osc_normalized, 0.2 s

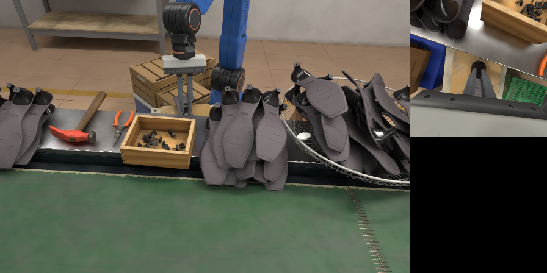R 485 -511 98, 19 -13 -97, -57 -82 0, 14. Camera 1079 -984 633, -54 52 -66, 67 74 3

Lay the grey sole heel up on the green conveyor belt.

[-0.050, 0.036, 0.217, 0.034, 0.059, 0.056, 1.00]
